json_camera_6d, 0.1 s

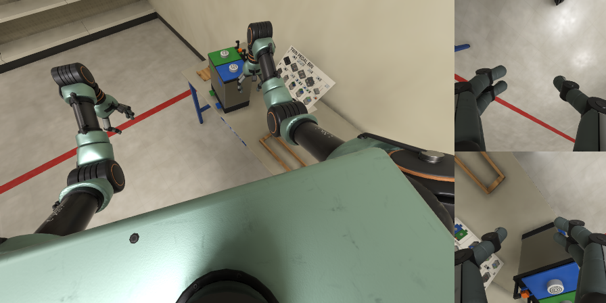R 109 -305 735, 0 41 91, -100 1 -1, 64, tips 0 -41 145, 12 40 147, -12 40 147. L -452 -122 663, 0 41 91, -32 86 -39, 64, tips 0 41 145, 12 -40 147, -12 -40 147. Base. Camera 921, 0 -41 -91
{"right": {"position": [0.109, -0.305, 0.735], "rotation": [0.014, 0.912, -0.410, -1.000, 0.011, -0.010], "gripper": 0.064, "thumb": [0.000, -0.041, 0.145], "index": [0.012, 0.040, 0.147], "middle": [-0.012, 0.040, 0.147]}, "left": {"position": [-0.452, -0.122, 0.663], "rotation": [0.948, 0.290, -0.134, -0.320, 0.863, -0.390], "gripper": 0.064, "thumb": [0.000, 0.041, 0.145], "index": [0.012, -0.040, 0.147], "middle": [-0.012, -0.040, 0.147]}, "base": [0.000, 0.000, 0.000]}

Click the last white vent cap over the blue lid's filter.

{"right": {"position": [0.110, -0.304, 0.734], "rotation": [0.014, 0.912, -0.409, -1.000, 0.011, -0.010], "gripper": 0.064, "thumb": [0.000, -0.041, 0.145], "index": [0.012, 0.040, 0.147], "middle": [-0.012, 0.040, 0.146]}, "left": {"position": [-0.452, -0.121, 0.662], "rotation": [0.948, 0.291, -0.133, -0.320, 0.864, -0.390], "gripper": 0.064, "thumb": [0.000, 0.042, 0.145], "index": [0.012, -0.040, 0.147], "middle": [-0.012, -0.039, 0.147]}, "base": [0.000, 0.000, 0.000]}
